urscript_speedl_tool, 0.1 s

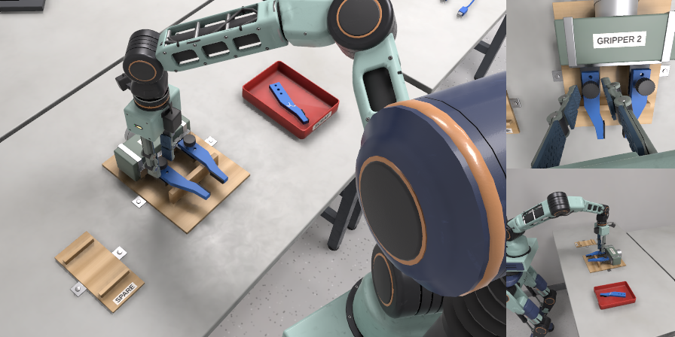R -146 909 683, 0 100 0, 47 0 88, 38. Base. Camera 1845, 4 81 59, 100 -5 0

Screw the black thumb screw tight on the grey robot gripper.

speedl(in_tool([0.000, 0.000, 0.005, 0.00, 0.00, 0.00]), a=5)
rq_move(227)
set_base([0.000, 0.000, 0.00])
